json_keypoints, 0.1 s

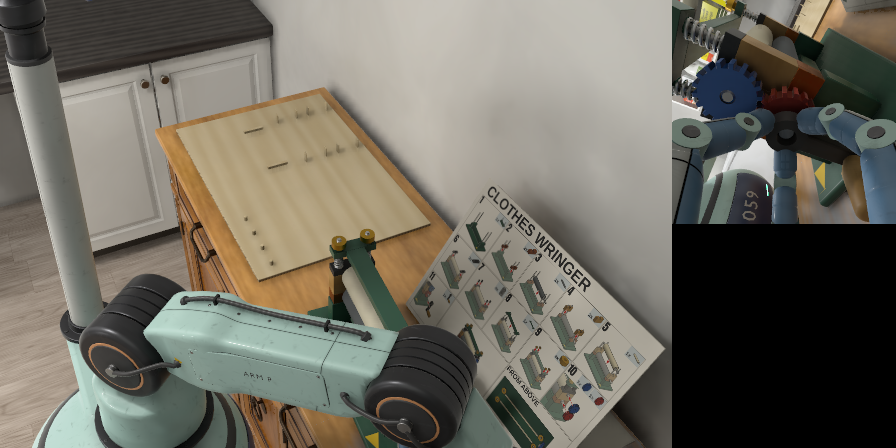R 348 -144 89, 9 100 -2, -7 -2 -100, 21, tips 0 -16 145, 16 10 145, -18 11 146. Base. Camera -49 -650 1061, 33 67 -67, 90 -44 1
{"arm": {"points": [336.7, -263.9, 92.2, 349.0, -144.1, 109.9, 346.2, -144.8, 68.9], "thumb": [0.0, -16.1, 144.9], "index": [15.7, 10.0, 145.0], "middle": [-17.7, 11.3, 145.5]}, "base": [0.0, 0.0, 0.000]}

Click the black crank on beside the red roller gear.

{"arm": {"points": [337.6, -259.9, 92.2, 349.4, -140.1, 102.6, 347.6, -140.6, 76.2], "thumb": [-2.0, 3.9, 133.9], "index": [-17.3, -3.0, 122.0], "middle": [18.2, -6.9, 117.6]}, "base": [0.0, 0.1, 0.000]}
